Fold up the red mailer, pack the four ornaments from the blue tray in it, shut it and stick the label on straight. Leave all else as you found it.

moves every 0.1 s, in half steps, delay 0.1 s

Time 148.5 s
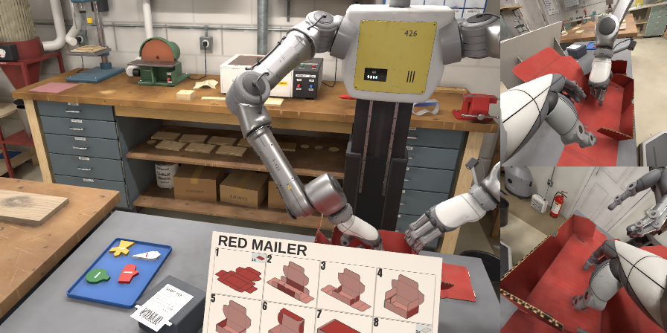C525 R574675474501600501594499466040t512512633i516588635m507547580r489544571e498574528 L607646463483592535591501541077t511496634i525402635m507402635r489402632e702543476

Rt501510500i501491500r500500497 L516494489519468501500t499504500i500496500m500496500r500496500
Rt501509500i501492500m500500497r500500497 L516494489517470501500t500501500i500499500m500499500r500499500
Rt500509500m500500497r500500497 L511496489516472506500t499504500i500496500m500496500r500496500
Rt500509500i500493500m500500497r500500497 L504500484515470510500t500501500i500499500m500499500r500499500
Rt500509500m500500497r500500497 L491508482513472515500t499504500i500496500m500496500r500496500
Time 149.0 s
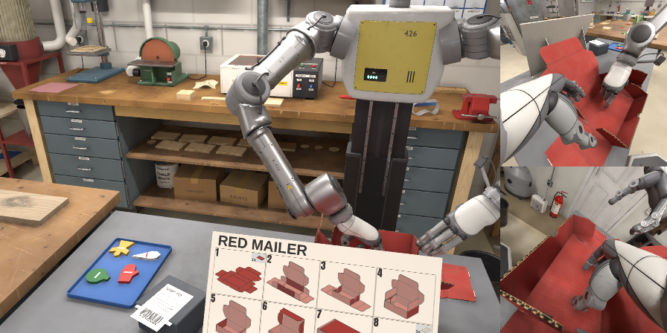C525 R575675474501600501594499465040t512511633i516587635m507547575r489544567e498574528 L611644460470585544576493565085t510499634i525399635m507399635r489398632e711546479

Rt500509500m500500497r500501497 L481514478510472520500t500501500i500499500m500498500r500498500
Rt500509500m500500497 L479516477508472523500t499504500i500496500m500495500r500496500
Rt500508500m500501498r500501498 L481518483508474523500t500501500i500499500m500498500r500499500
Rt500508500r500501499 L487528499504478515500t499504500i500496500m500496500r500496500
Ri500494500 L494534514503482510500t499506499i500496500m500494500r500494500
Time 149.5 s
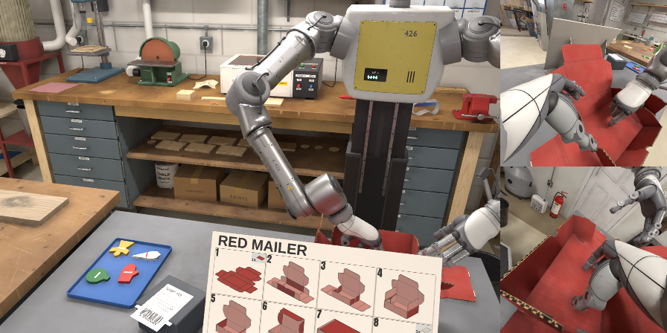C525 R575675474501600501594499466040t512511633i516587635m507547570r489545562e498574528 L606647454443571542556496583096t510505634i525393635m507393635r489393632e719569488

L497524513501488504500t499505499i500495500
hold
Rt500508501m500500501r500500501 L498502501
Ri500495500
hold
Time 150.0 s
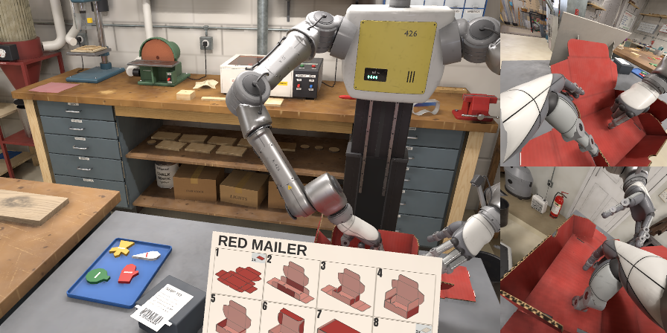C525 R575675474501600501594499466040t512511633i516587635m507548570r489545562e498574528 L606652456437568538549497587104t509510633i525389635m507387635r489387632e722582496

Rt501510499i501492499
Rt501514499i501488499m500500499r500501499
Rt501515499i501487499m500500498r500501498 L496500499
Rt501514499i501489499
Rt501511500i501496500m500500498
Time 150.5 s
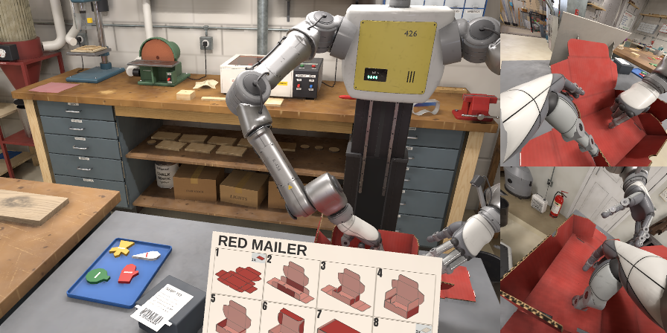C525 R575675474501600501594500465037t512512634i516583635m507548570r489546562e498574527 L606652456437568537549497587104t509510633i525389635m507387635r489387632e722582496

Rt500507500i500501500m500500499 L500500500
Rt500505500i500503500m500500501r500499501
Rt500503500i500504501m500500504r500499503 L501504502
Rt500502500i500505501m500499505r500499504 L500510508
Rm500499505r500499504 L499516513
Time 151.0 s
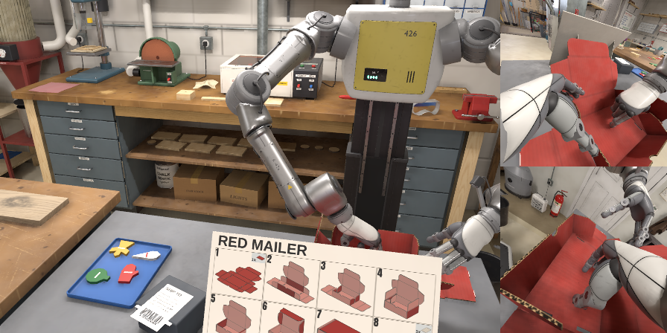C525 R574675474500600501594500465034t513514633i517580635m507548571r489545563e498573527 L606653456437568537549497587104t509510633i525389635m507387635r489387632e722582496

Rt500501501i500506501m500499504r500499504 L500518516
Rm500500503 L498514521500496500500
Ri500507501m500500503r500499502 L494508529502486499500
Rr500499502 L489504534505478496500r500501500
L485504535507474494500m499501500
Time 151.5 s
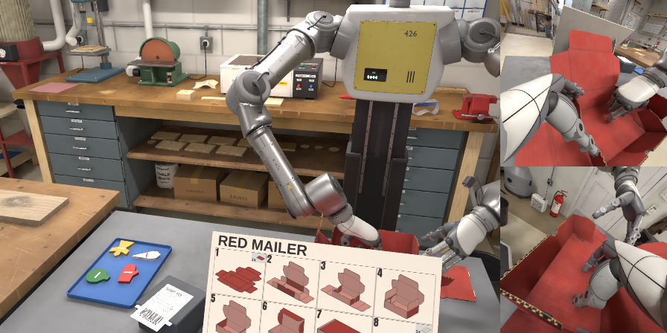C525 R574675474500600501594500465033t513514634i517580635m507547577r489544568e498573527 L605656461435568533542496591104t509510633i525390635m508386635r489385631e724591503

Rm500500501 L482504534505472495500r500502500
Rr500500501 L481506535505470496500e484570561
L479508535505468496500m498502500
L478510533505470495500
Rm500500501 L482512526507476496500m498502501
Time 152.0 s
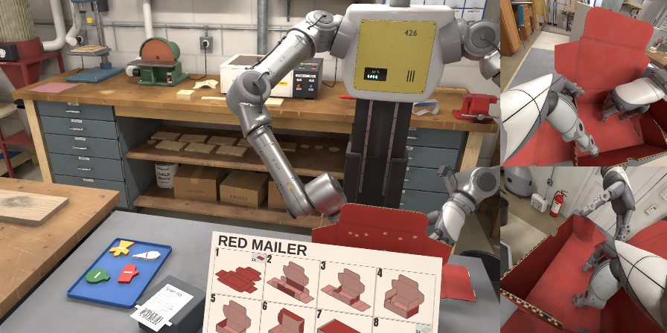C525 R574675474500600501594500465033t513514634i517581635m507547578r489543570e498573527 L601657470431570518515490598104t509510633i525390635m507387635r488386631e722610520

L487516512512486497500
L493516504510494497500m498501501
Rt500499500 L498512501506500498500
Lm496500500r501501500
Lm495499500
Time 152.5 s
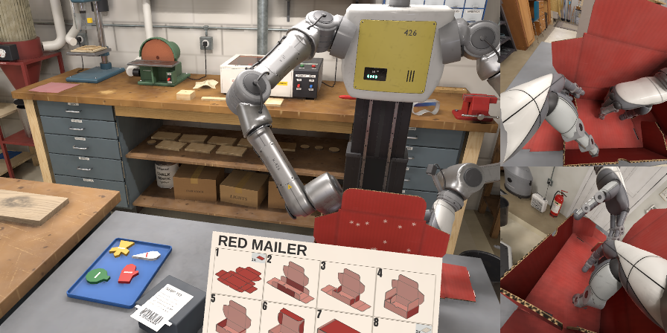C525 R574675474500600501594500465033t513514634i517581635m507547579r489543570e499574527 L599659472431571515506486599104t509510633i525390635m509389636r488387631e717617525

Lm494499500r502501501
hold
L500512500m493499500
R499510504 L500514500
R499490502 Lm492498500
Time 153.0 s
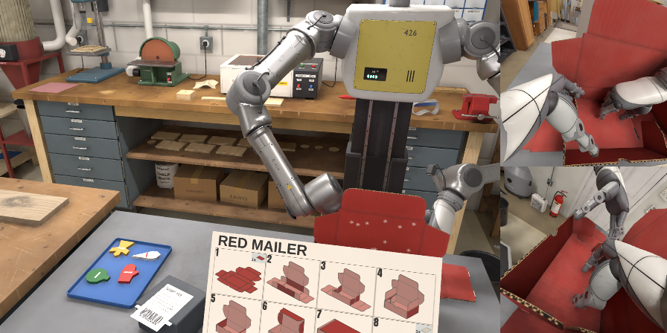C525 R574675474501600501594500465033t513514634i517581635m507547579r489543570e498574528 L599659472431571514506486599104t509510633i525390635m509389635r488387632e717617525

R502458506t500506500i500498500m500500499
R503422512t501512499i501488499m500500497r500501498 Lr503499500
R503414520499502498500t501518498i501481497m500500496r500500497 Lm491496500
R503424526499508498500t500499500i499502500m500500502r500500502 Lm490496500r503498499
R501448533499518496500t499495501i499508501m500500502
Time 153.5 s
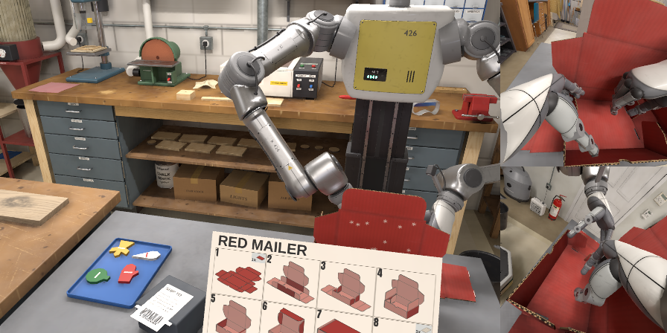C525 R575660477502600500593498464015t515528633i517571634m507547576r489544568e494561527 L599659472431571514506487599104t509510633i525390635m509389636r488388632e717617525

R502474537498528494500m500500502 Lm489496499r504499499
R504488543496532495500m500500502
R505492546496534493500 Lm488497499
R507492546496534493500e519454480 Lr505499500
R506492544496534493500i500499500 Lm487497499
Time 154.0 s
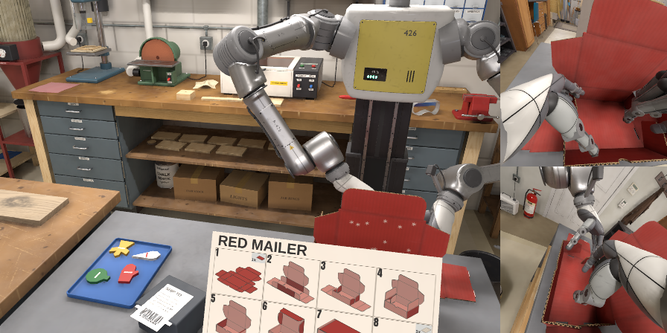C525 R576653488507600495579492440027t514521634i516581635m507547580r489544571e492545526 L599659472431571514506487599104t509510633i525389635m509388635r487387631e717617525

R505492540496534495500
R505492540496534495500e498510499 Lm486496499
R507496540497534497500e490536509 Lr506499500
R510504537495534497500e494554508
R515510533493534498500e496572509 Lm486496499r507499499
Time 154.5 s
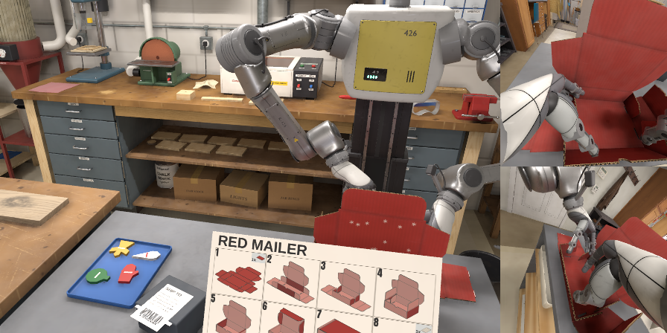C525 R577651498509599489555486418027t514521634i516580635m507547580r489544571e494543524 L599659472431571514506487599104t509510633i525389635m508388635r487387632e717617525

R519512530496534499500e499584513
R519514530496534499500e500592516 Lm485497499r508499499
R519512530494534500500e504600522
R516514529494534500500e506606529 L500512500r509499500
R516520527496532499500e514602529 Lm484496499
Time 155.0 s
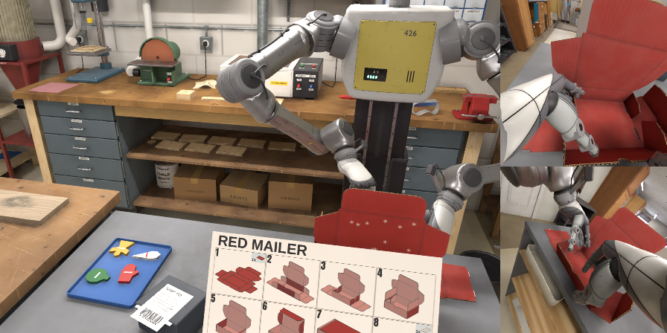C525 R581654505507598483528482406027t514521634i516580635m507547580r489544571e494565528 L599659472431571514506487599104t509510633i525389635m508388635r487387631e717618525

R511538518496524499500e519582522
R504564499e519558515 Lr510499499
R497562480e510532507
R491532469e502502499 Lm483497499
R490506465e495486495 Lr511499499
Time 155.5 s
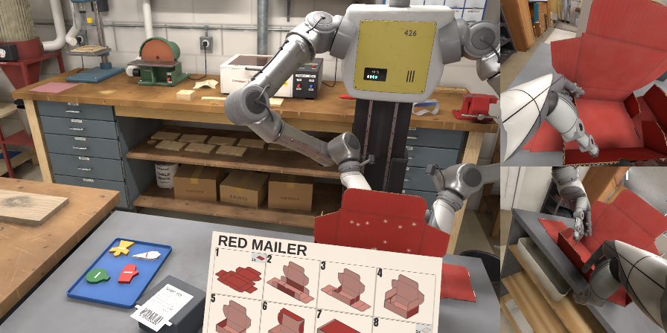C525 R582666507504598480512480403027t514521634i516580635m507547580r489544571e498583533 L599659472431571514506487599104t509510633i525389635m508387635r487387631e717618525

R489498470i500501500e495484495 Lm483499499r511501499
R492500479e495488497
Ri499502500 Lm482501499r512503500
hold
Ri499503501 Lr512503500
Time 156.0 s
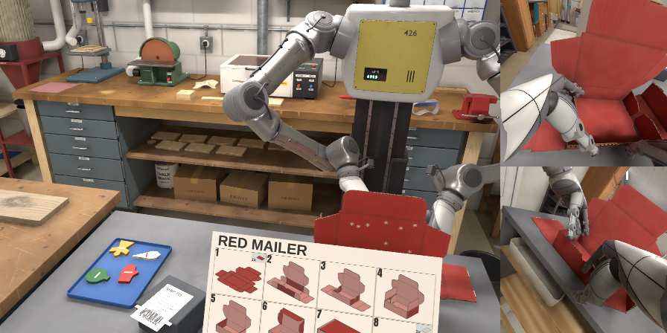C525 R580666501504598480512480403026t514521634i516579635m507547580r489544571e497581532 L599659471432572514506487599104t509510633i525389635m508386635r487385631e717617525

Lm482501499r512504500
hold
Ri500501500 Lm481502500r513505500
R498502501
Lr513505500
hold
Ri500501499 Lm481502499r513506500
Lr514506500
hold
Ri500501500 L500516506501500502500r514506500
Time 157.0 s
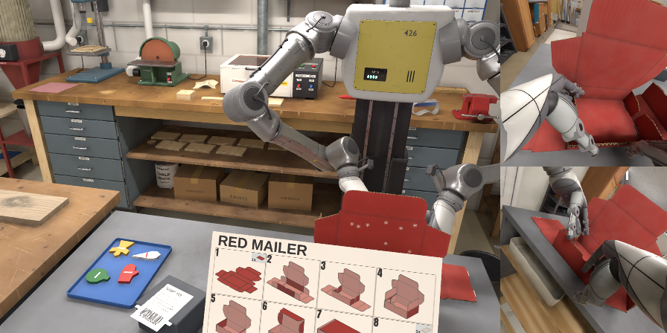C525 R580667501504598480512479403027t514521634i516580635m507547580r489544571e497581532 L599659471432572514506487599104t509510633i525389635m508387635r487386631e717617525

R501498502 L500520508493502504500m481502499
L501522510489504505500r514506500
L500520508489504505500
R500500500 L498520507491502505500r514507501
Ri500501501 L496518507493500504500m481504500
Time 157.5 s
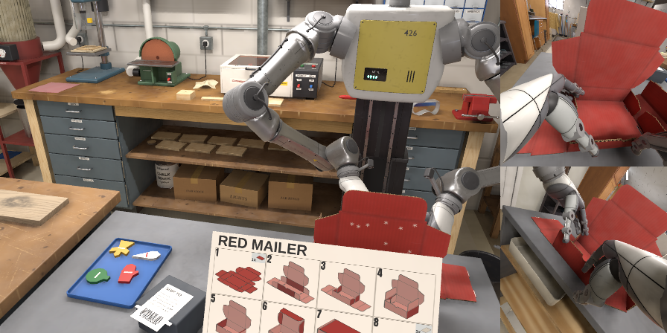C525 R580667501504598480512480403027t514521634i516581635m507547580r489544571e497581532 L600661472430571505508501600104t509511633i525389635m508386635r488386631e717622533

L496518507494498502500
L495518505494496502500
L495516505497494503500t500499500e484518525
Ri499499500 L493514506499494502500m481506499r514506500
Ri500499500 L491514505501492502500m481507499
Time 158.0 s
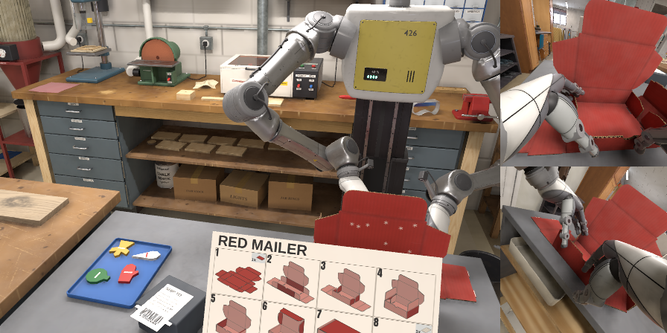C525 R580667501504598480512479403027t514521634i516581636m507547580r489544571e497581532 L599663472430571495504511599104t509511633i525389635m509385635r488387632e713627542

L491514505501492502500
L491514505501492502500m481508500r514506500
L491514505501492504500t500498501
L493514504503496503500m482509500
hold
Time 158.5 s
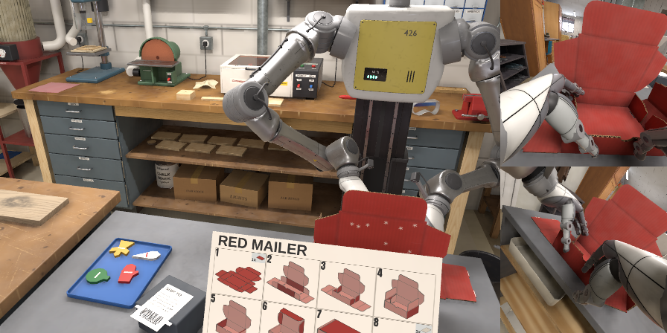C525 R580667501504598480512480403027t514521634i516581636m507547580r489544571e497581532 L598664472430570486496515599104t509511633i525389635m509385635r489386631e708632550

Lm482510500
Lr514507500
R497498505 Lt500498500m482511500
R485490527499496498500
R468482548499488498500t500499500i500501499e451488541 Lt500498500
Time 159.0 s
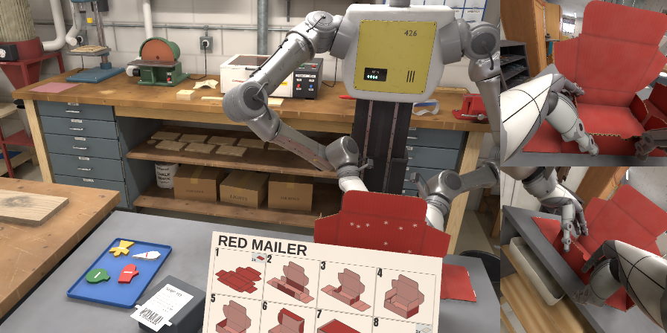C525 R579666502504598480513479403027t514521634i516581636m507547580r489544571e496581533 L598664472430570486496516599104t509510633i525389635m510385635r489387631e707633551

R450482543498478499500t500498500i500502499e426480569 Lm482511500r513506500
R437484528495468497500t500499500i500501500e414460580 Lt500497501m482511501
R431484519493464496500t500497500i500503500e415448588 Lt501496501m482512501r513506500
R428482518495464495500t500498500i500502500e422442592
R428482518495464495500t500496500i500504500e435440587 L497510503m482513501
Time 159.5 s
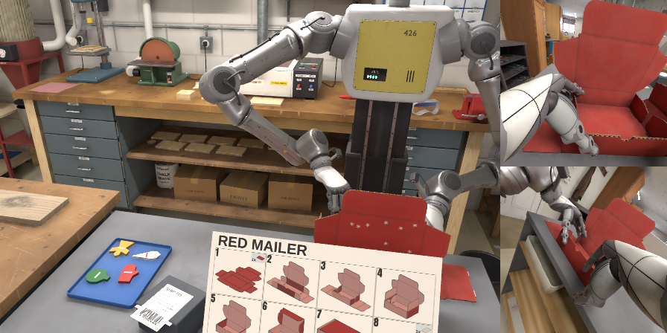C525 R565661511511597477536475410031t513518634i516583635m507547580r489544571e478573550 L598664472430570486496516599104t509510633i525389635m510385635r489387631e707633551

R432486517495466497500e448448581
R456494512499478498500e467484574 Lm482514501
Re481518566
R498500501e489536559 Lr512506500
Re495540555 Lm483514501r512505500
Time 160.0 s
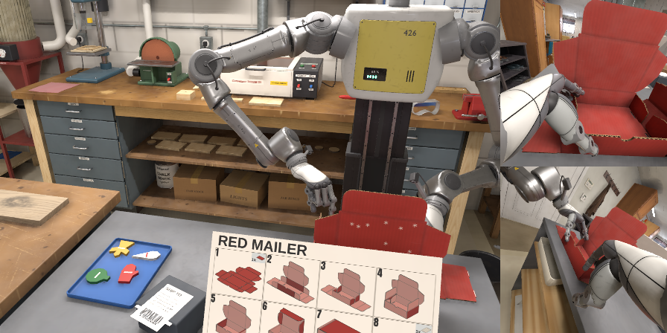C525 R554659514517596478552472419035t513515634i516586635m507547580r489544571e466566571 L598664472430570486496516599104t509510632i525389635m510386635r489387631e707633551

Re498540552 Lm483515501
R500498500498500501500e499536550
R484494502496490499500t500498500i500502500e496522559
R458490506495478497500e494518589 Lm483515501
R449492504495470495500i500501500
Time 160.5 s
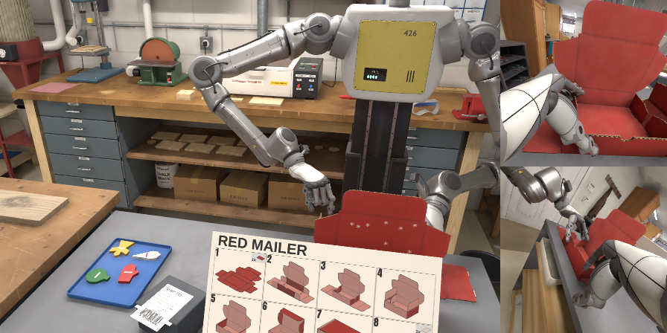C525 R551658514519596478557471423037t513514634i516588635m507547580r489544571e465574585 L598664472430570486496516599104t509510632i525389635m510386635r489387631e707633550

R453498496492470492500 Lm483516501
R457502489490474486500 Lr512504501
R460502484489474482500
R465504479489472482500
R468504474487472483500 Lr511504500
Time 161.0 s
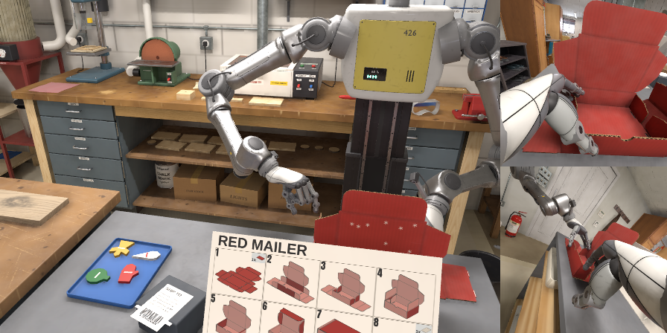C525 R541657512533592477571460441038t513514634i516588635m507547580r489544571e471591609 L598664472430570486496516599104t509510633i525389635m510386635r489387632e707633551

R470504467487474483500 Lm483517501
R473502454489474482500 Lm483517500
R478502436491474482500
R486504413493474483500
R494504404496478487500 Lm483517500
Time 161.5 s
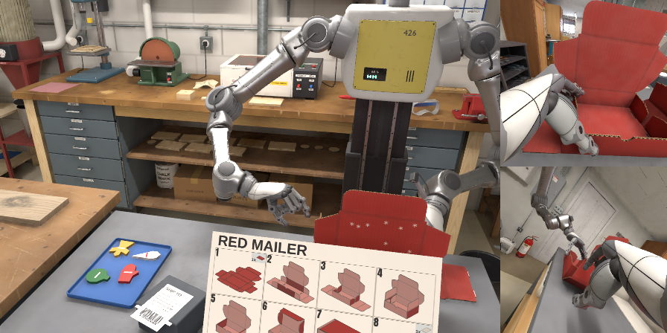C525 R533658499556580479573440468038t513514634i516588635m507547580r489544571e478602597 L598664472431571485495516599104t509510632i525389635m510387635r489388632e707633551

R503500420498486494500 Lr511503500
R508498448 Lr511502499
R506496476501500502500 Lm484517500
hold
R502498499
